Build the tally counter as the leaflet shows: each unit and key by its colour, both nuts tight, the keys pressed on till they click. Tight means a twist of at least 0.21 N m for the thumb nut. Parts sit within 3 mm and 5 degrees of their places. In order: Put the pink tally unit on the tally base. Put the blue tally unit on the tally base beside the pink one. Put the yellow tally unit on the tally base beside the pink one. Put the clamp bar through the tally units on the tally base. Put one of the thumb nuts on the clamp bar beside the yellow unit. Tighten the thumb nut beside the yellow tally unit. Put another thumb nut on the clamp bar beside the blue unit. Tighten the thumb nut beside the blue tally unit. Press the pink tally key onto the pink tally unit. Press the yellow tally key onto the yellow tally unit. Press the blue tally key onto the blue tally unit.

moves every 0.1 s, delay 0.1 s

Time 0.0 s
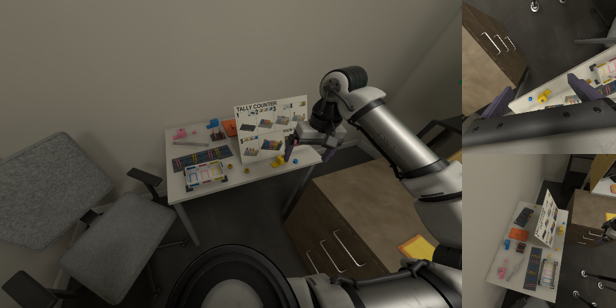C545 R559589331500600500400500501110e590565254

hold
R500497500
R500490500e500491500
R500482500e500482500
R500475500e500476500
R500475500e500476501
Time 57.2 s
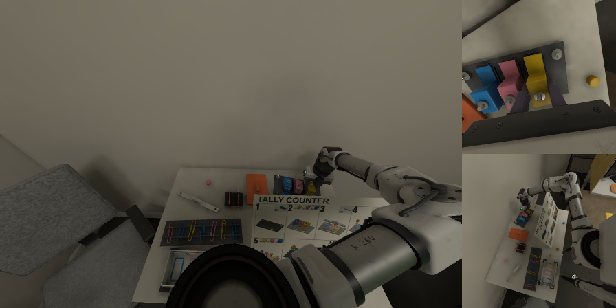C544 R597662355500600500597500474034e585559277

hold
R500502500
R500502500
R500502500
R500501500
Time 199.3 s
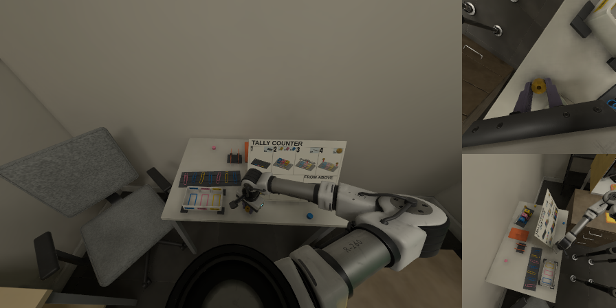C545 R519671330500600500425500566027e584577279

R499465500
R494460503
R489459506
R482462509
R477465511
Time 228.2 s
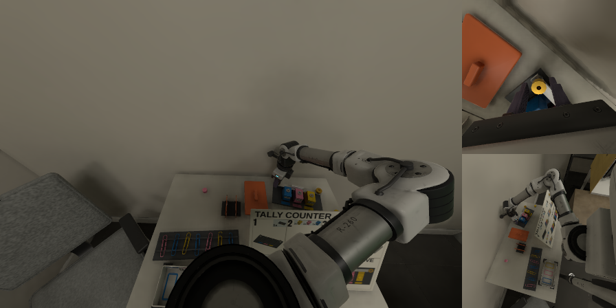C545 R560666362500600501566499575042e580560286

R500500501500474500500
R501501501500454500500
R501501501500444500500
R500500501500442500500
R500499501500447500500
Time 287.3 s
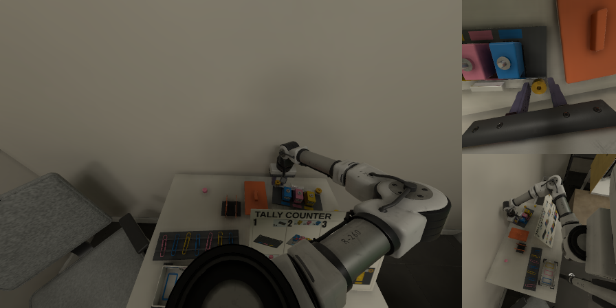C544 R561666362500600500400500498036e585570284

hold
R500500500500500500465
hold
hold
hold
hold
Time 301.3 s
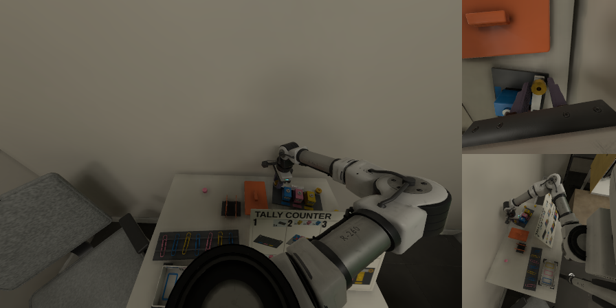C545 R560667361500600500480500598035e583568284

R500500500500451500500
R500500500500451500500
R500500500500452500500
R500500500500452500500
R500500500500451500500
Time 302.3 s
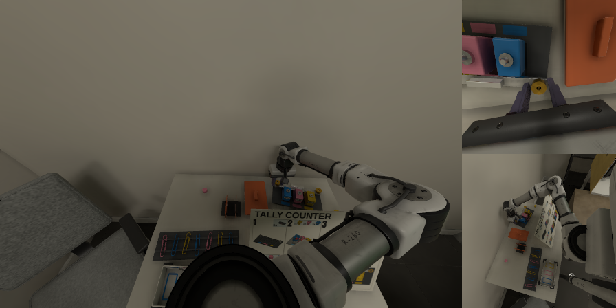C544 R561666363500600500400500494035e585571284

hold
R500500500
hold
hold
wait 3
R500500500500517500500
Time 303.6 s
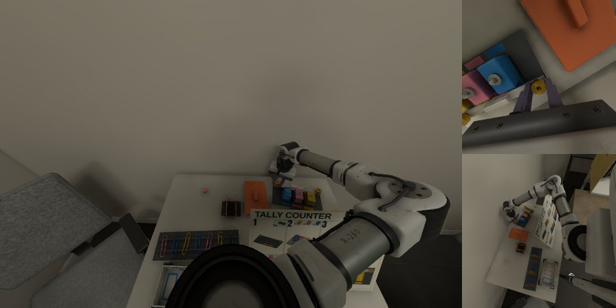C545 R560667361500600500414500552027e583571283

R500500500500541500500
R500500500499542500500
R499500500499542500500
R499500500500542500500
R499500500500541500500
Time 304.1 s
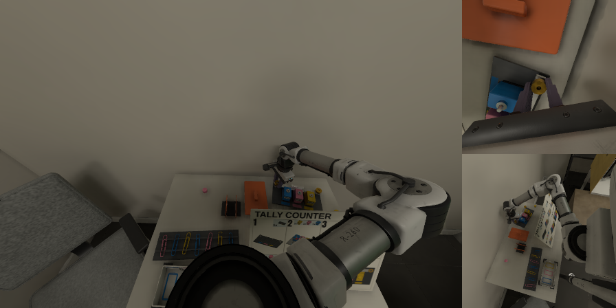C544 R561666363499600500472500596027e584568285

R499500500500541500500
R499500500500542500500
R499500500499539500500
R499500501499525500500
hold
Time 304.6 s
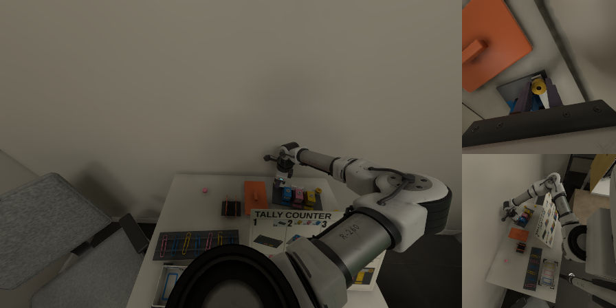C544 R561666362499600500541500591027e584566286

hold
R499500501500500500500
hold
hold
R499500501500500500514
R499500501500499500508
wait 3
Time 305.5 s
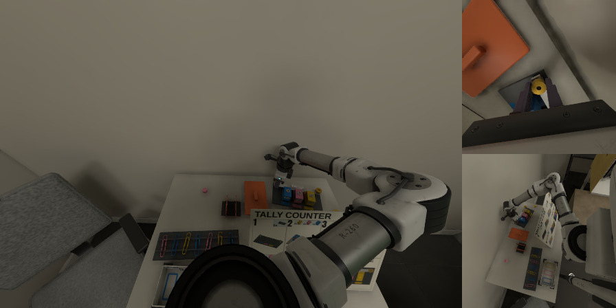C544 R561666362500600500545500589027e584565286

hold
R501500500500497500500
R500500500500481500500
R500500500500463500500
R500500500500453500500
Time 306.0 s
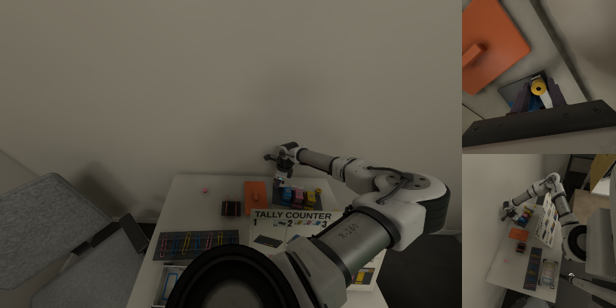C544 R561666363500600500535500594035e584566286

R501500500500451500500
R500500500500452500500
R500500499500452500500
R500500499500451500500
R500500500500451500500
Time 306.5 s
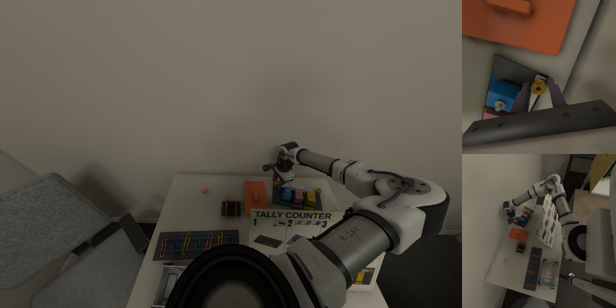C544 R561666362500600500452500588035e584568285

R500500500500452500500
R500500500500452500500
R500500500500451501500
R500500500500454501500
R500500500500471500500
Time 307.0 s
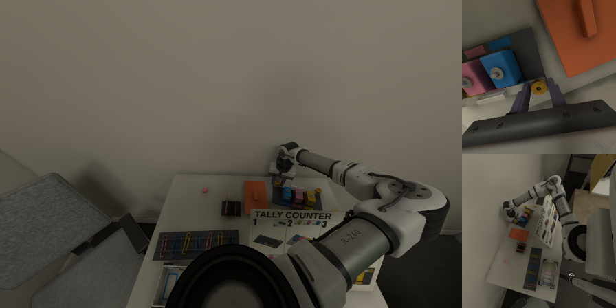C544 R561666362500600500402500520035e585570284

hold
R500500500500498500500
R500501500500500500466
hold
R500500500
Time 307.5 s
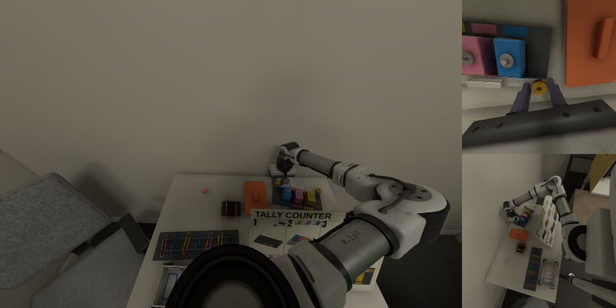C545 R560668361500600500400500494035e584572282

hold
hold
hold
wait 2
R500500500500516500500
R500500501500533500500
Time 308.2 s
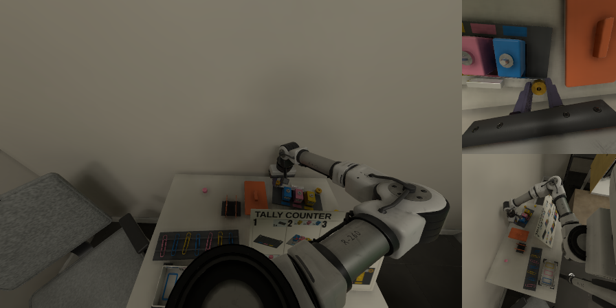C545 R560668361500600500400500494027e583572282

R500500501500542500500
R500500501500541500500
R500500499500491500500
R499500499500475500500
hold
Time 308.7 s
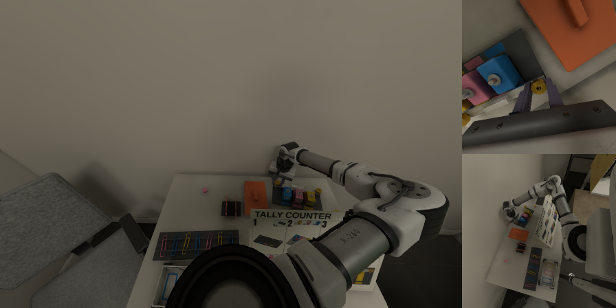C545 R560668361500600500406500535028e583571283

R500500500
hold
R500500500500500500500
R500500500500504500500
R500500500500508500500
R500500500500510500500
R500500500500511500500
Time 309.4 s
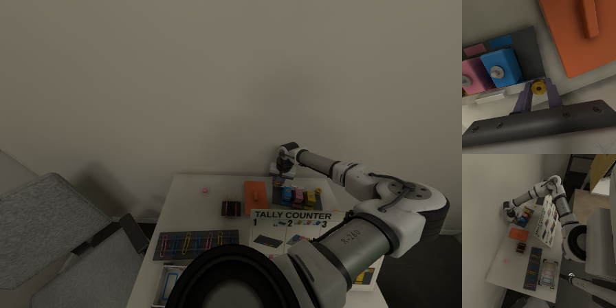C545 R560668361500600500404500528027e583571283

R500500500500511500500
R500500500500511500500
R500500500500511500500
R500499500500511500500
R500499500500510500500
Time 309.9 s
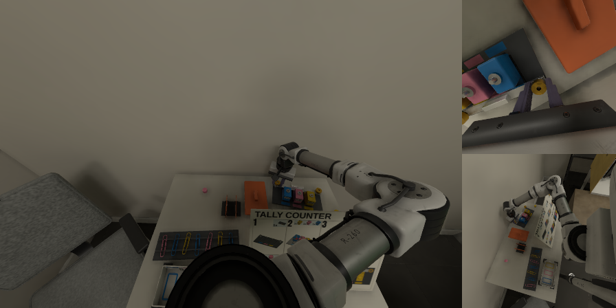C544 R561667363500600500410500544027e585570284

R500499500500510500500
R500499500500510500500
R500500500500509500500
R500500500500506500500
hold
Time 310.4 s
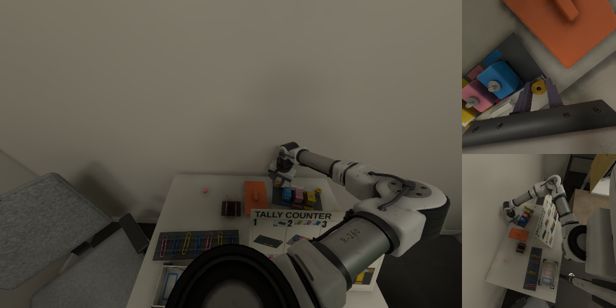C545 R560668361500600500419500559027e583570283

hold
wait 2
R500500500500503500500
R500499500500506500500
R500499500500507500500
R500499501500507500500
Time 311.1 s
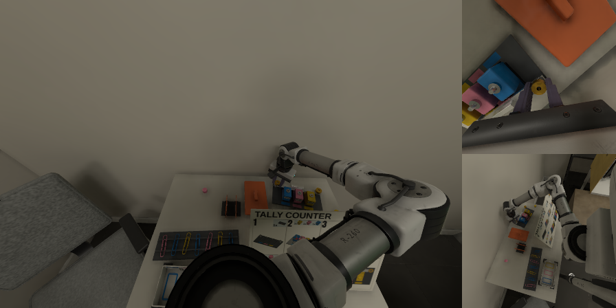C544 R561667362500600500423500563027e585569284

R500499500500507500500
R500499500500507500500
R499499500500508500500
R499499500500508500500
hold
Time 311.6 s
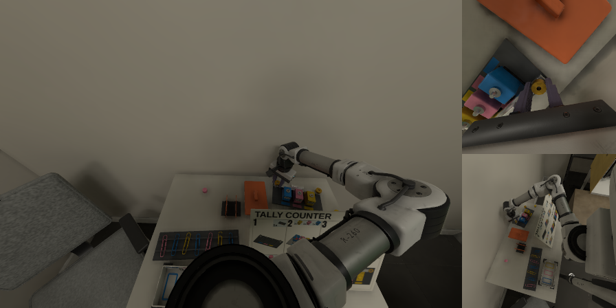C545 R560668361500600500431500572027e583570283

hold
hold
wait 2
R500499501500505500500
R500499501500508500500
R500499500500510500500
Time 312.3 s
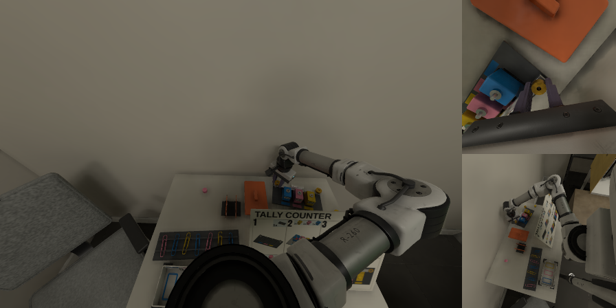C545 R560668361500600500435500576027e583570283

R499499500500510500500
R499499500500510500500
R500499500500510500500
R500499500500510500500
R500499500500510500500
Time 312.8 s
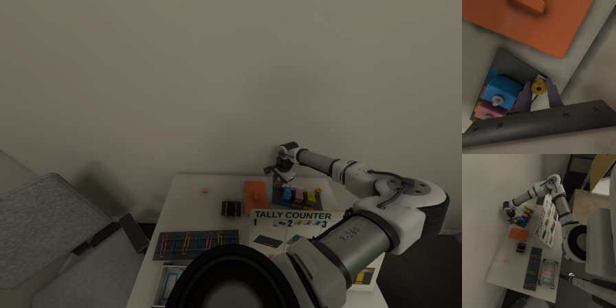C545 R560667361500600499449501586027e583569284

R500499500500510500500
R500499500500509500500
R500499500500509500500
R500499500500509500500
R500499500500510500500
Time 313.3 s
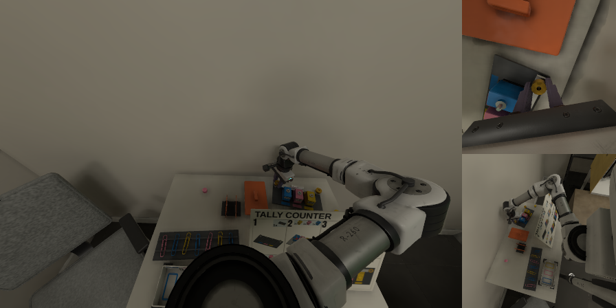C545 R560667361500600499463501593027e583569284

R500499500500509500500
R500499500500509500500
R500499500500510500500
R500499500500510500500
R500499500500509500500
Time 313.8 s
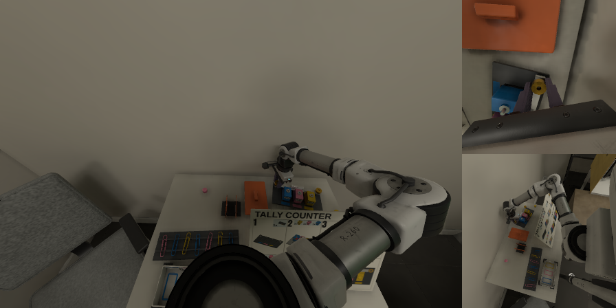C545 R560667361500600499478500598027e583568284

R500499500500506500500
hold
hold
hold
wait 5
R500499500500508500500
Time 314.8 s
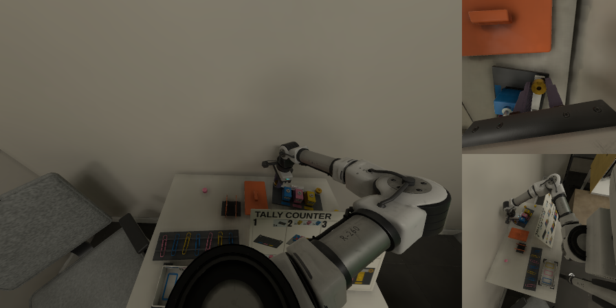C545 R560667361499600499486500599027e582568284

R500499500500516500500
R500499500500520500500
R500499500500520500500
R500499500500519500500
R500499500500517499500
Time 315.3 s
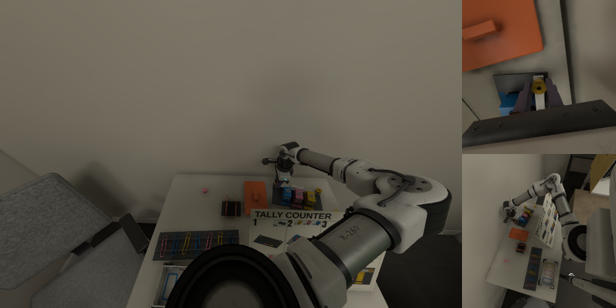C545 R560667361499600500510500599028e582567284

R500499500500511499500
hold
hold
R500499500500502501500
hold
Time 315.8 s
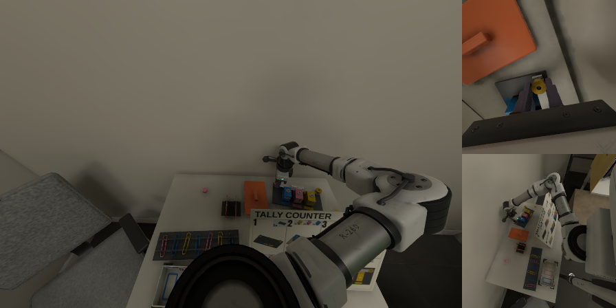C545 R560667361500600500526500597027e582567284

R500499500500502500500
hold
R500499500500502500500
hold
hold
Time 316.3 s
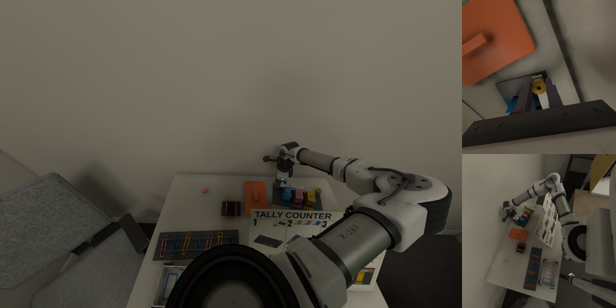C545 R560667361500600500528500596027e582567284

hold
R499499500500502500500
hold
R499499500500502500500
R500499500500502500500
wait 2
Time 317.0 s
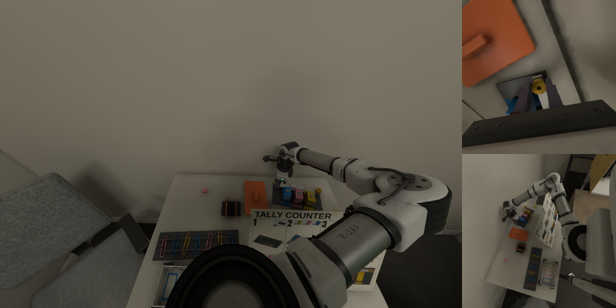C545 R560667361500600500529500596027e582567284

R500499500500502500500
hold
R500500500500503500500
hold
hold
hold
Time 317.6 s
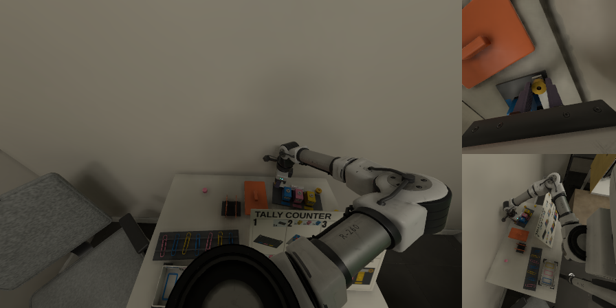C544 R561666362500600500531500595027e584566286

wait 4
R500500500500502500500
hold
R500500500500502500500
R500501500500503500500
hold
hold
hold
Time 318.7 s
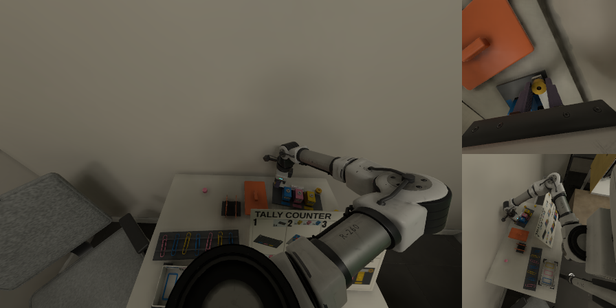C544 R561666363499600500533500594027e584566286

R500500500500502500500
hold
R500500500500503500500
hold
hold
R500500500500501500515
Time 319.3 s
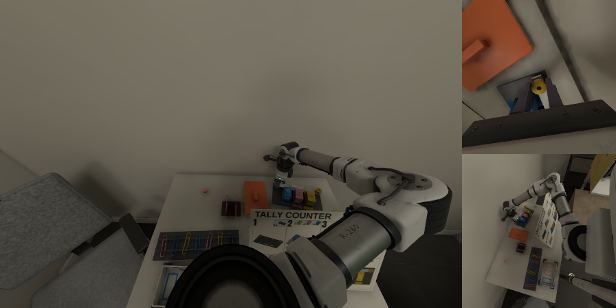C545 R560667361499600500536500593027e582567284

hold
hold
hold
hold
hold
R500491500
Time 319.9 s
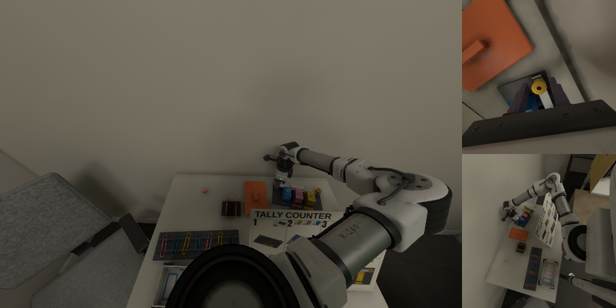C545 R560667361499600500536500593042e582567284

R499481500500499500500
R493471498500497500500
R486467496500493500500
R475472494500488500500
R467481492500484500500
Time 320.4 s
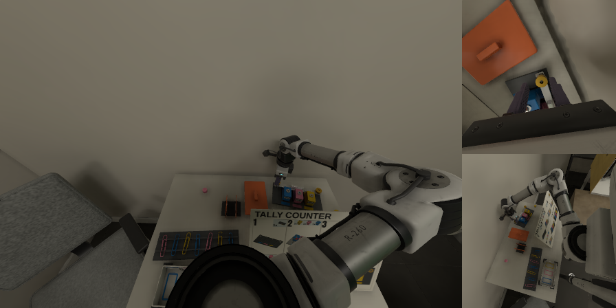C544 R558656362500600500532500595042e583559283

R462488491500482499500
R460491491500482500500
R457495494499482500500
R454500496499482500500
R452504498500482500500
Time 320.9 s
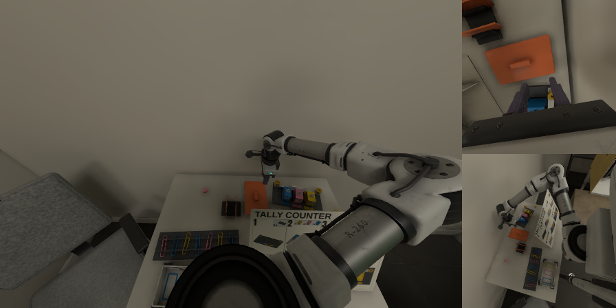C544 R539649358500600500501500600042e581553286

R451506498500483500500
R451506499500483501500
R451506499500483501500
R451506499500483500500
R450505499500483500500
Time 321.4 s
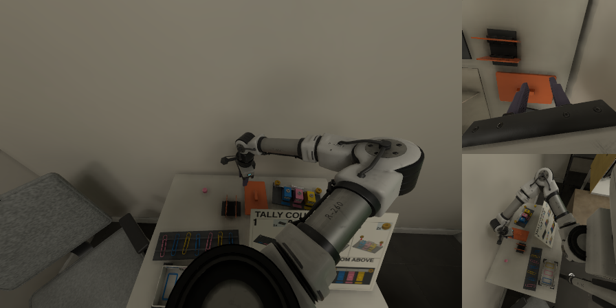C544 R514651357500600500470500595042e573556300

R450505500500483500500
R451504500500483500500
R451505499500483500500
R452505499500484501500
R456505499500485501500
